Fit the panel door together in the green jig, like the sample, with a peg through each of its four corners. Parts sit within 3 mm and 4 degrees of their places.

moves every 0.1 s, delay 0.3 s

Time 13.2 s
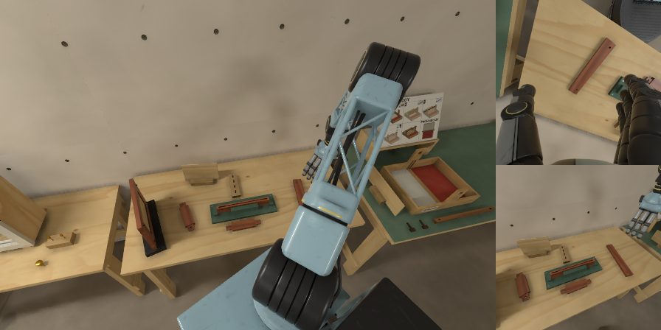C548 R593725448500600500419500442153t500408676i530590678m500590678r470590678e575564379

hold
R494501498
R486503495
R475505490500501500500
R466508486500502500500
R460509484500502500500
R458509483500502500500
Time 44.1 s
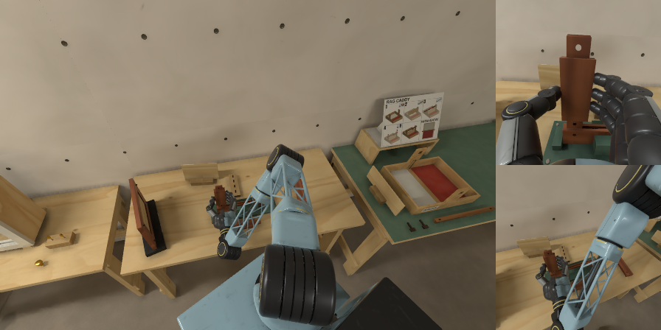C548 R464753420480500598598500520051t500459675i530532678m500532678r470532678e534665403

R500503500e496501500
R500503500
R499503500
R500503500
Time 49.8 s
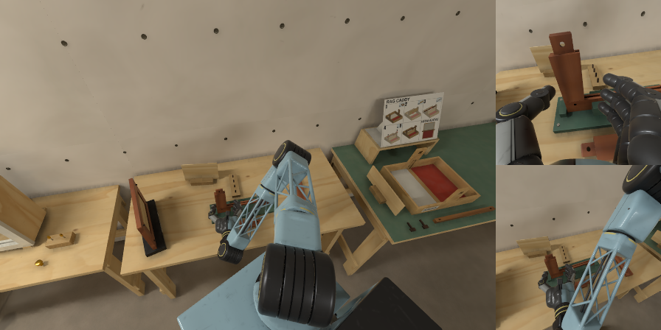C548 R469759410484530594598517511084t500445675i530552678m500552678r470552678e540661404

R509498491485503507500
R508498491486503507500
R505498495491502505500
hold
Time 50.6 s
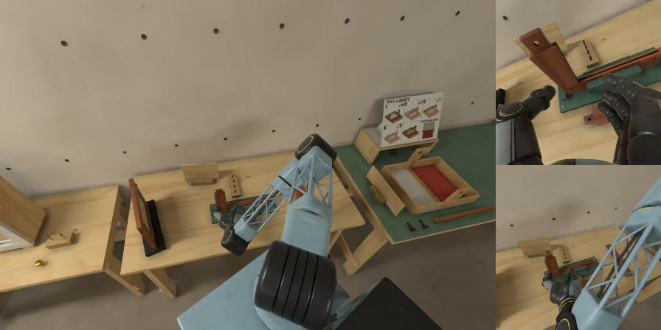C548 R474758404484555582594534495084t500445675i530552678m500552678r470552678e560651401

R503501500495505502500t500509500i500491500m500491500r500491500
R505501500491508504500t500511500i500489500m500489500r500489500
R506502500489510505500t500503500i500498500m500498500r500498500
R507502501488511505500t500510499i500495500m500495500r500495500
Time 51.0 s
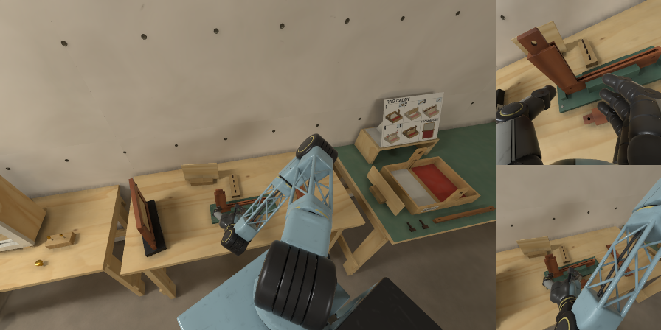C548 R475759404486557581594534493078t500448676i530549678m500549678r470549678e561651401

R507502501488510505500t500501500i500498500m500498500r500498500
R507502500488510505500t500501500i500499500m500499500r500499500
R508502500488511506500t500508499i500495499m500495499r500495499
R508502500488511506500t500501500i500499500m500499500r500499500
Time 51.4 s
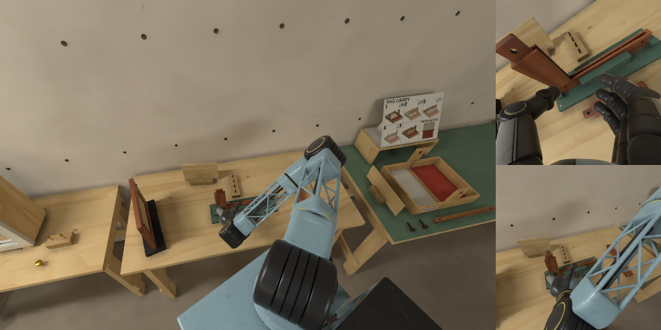C548 R477760404492568573589538474063t500457675i530542678m500542678r470542678e568651398

R508502501488511505500t500503500i500498500m500498500r500498500
R508502501488511505500t500498501m500500501
R507502501487511506500
R508502501487511506500
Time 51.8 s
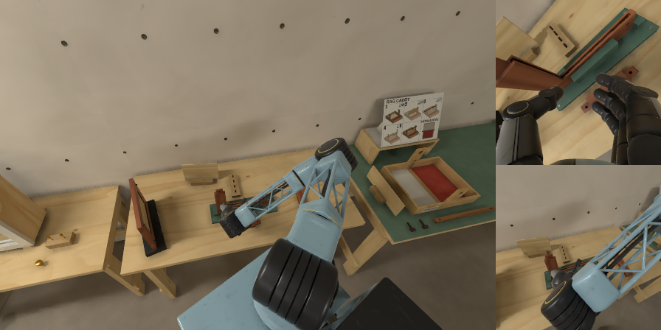C548 R481761404497579562580539454056t500460675i530539678m500539678r470539678e577650395

R508502501488511505500
R508503501488510505500
R508503502488510505500e519500488
R508504502488511506500
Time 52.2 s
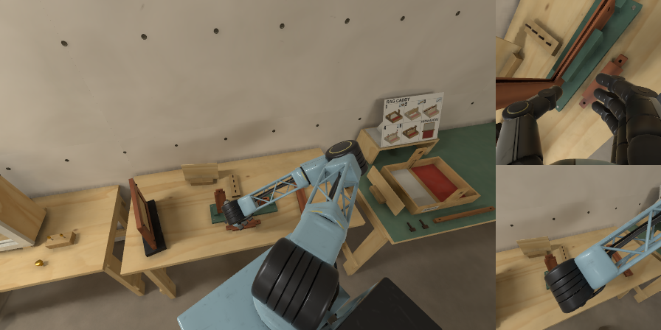C548 R484762404499588547568535436058t500459676i530539678m500539678r470539678e585648391

R508506501488511506500
R506508502488512504500
R505512502488513501500
R504515503489513500500
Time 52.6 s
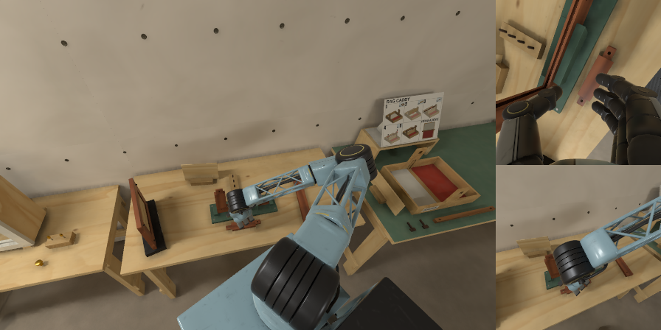C548 R487764404498595532554528421058t500458676i530539678m500539678r470539678e592648386

R505517503489513500500
R505517503489513500500
R504516503490513499500e496515498
R502514503492510499500
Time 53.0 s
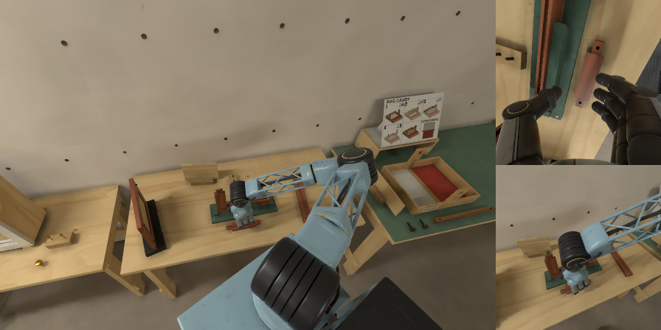C548 R490769405501599516538515409058t500458676i530539678m500539678r470539678e594651384

R502510502494507499500
R501506500496504500500
hold
R500500500
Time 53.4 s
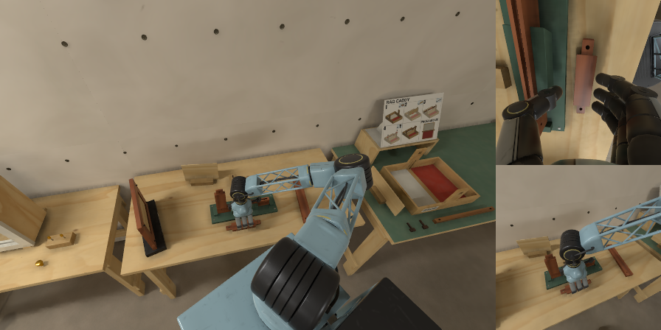C548 R491776406503600503522502403058t500458676i530539678m500539678r470539678e592657383

hold
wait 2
R501502498
R502504495
R503507492501500501500
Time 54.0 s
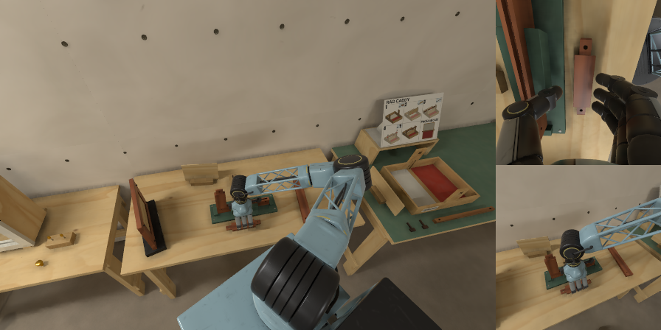C548 R491777406503600500520499402058t500458676i530539678m500539678r470539678e591658384

R503509491501500502500
R503511491500499502500
R503511492
R502510495500500501500
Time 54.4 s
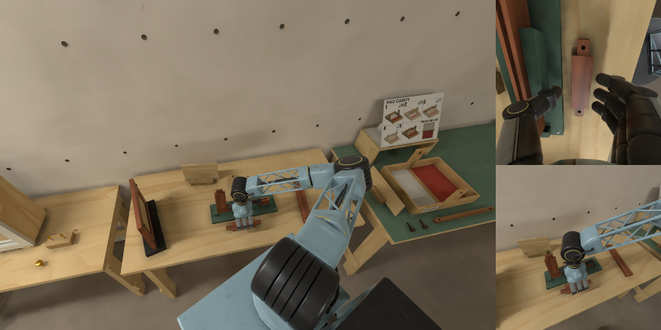C548 R492779404502600500520500402058t500458676i530539678m500539678r470539678e592659383

R501508498e502508496
R500505500
hold
hold
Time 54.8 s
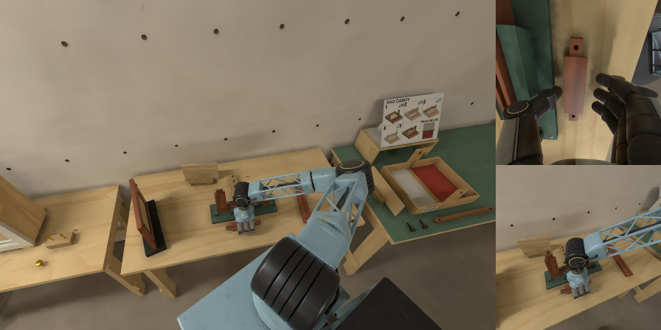C548 R493783401500600501521501402058t500458676i530539678m500539678r470539678e594662380

hold
R500501499
R499503499
R498504498
R499503498
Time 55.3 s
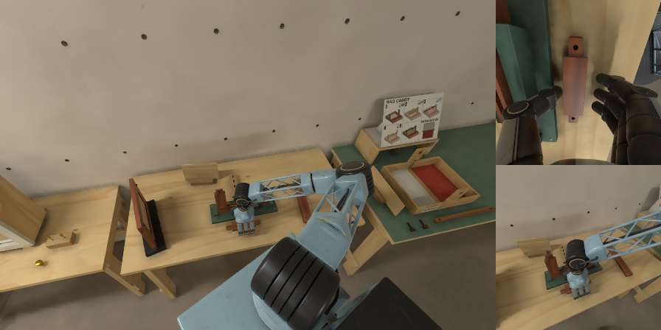C548 R493784401500600501520501402058t500458676i530539678m500539678r470539678e594663380

R500502498
R501501497
R501501495
R501501494
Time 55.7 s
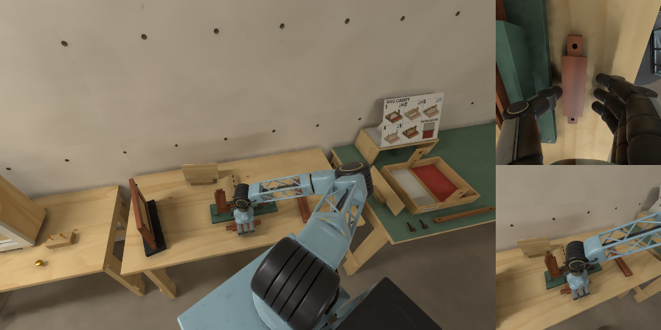C548 R492785400500600501520501402058t500458676i530539678m500539678r470539678e594664380

R501501494
R501500494
R501500494
hold
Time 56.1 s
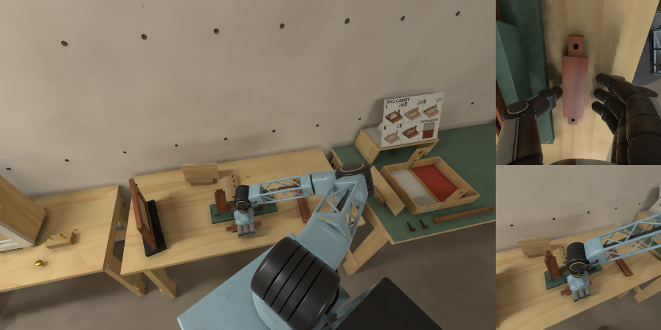C548 R493786399500600501521501402058t500458676i530539678m500539678r470539678e594664379

R500500498
hold
hold
hold
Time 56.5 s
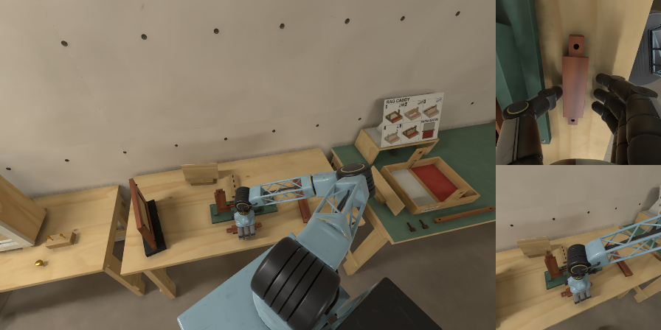C548 R493786397500600501520501402058t500458676i530539678m500539678r470539678e595664379

R500500503499500500500
R500501505498500500500
R500503504498499500500
R500505502
R500505500
R500504500
